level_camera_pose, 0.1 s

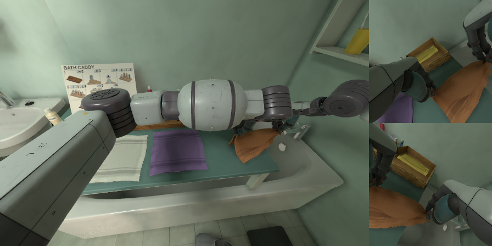R 436 417 445, -1 100 1, -11 -1 99, 0, tips 20 47 154, 31 66 155, 5 64 155. L 247 420 424, 0 100 2, 12 2 -99, 0, tips 21 -47 153, 31 -61 154, 7 -60 154. Base. Head -6 41. Camera 527, 0 66 75, 100 0 0
R609604361499600501489499599000t500500500i500500500m500500500 L562605356500600502512502401000t500500500i500500500m500500500 B500500500 E500500

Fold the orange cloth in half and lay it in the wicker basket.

R608602361500600501489499599000t506535484i498478490m501488493 L561602356500600502512502401000t504466485i497523489m500509494
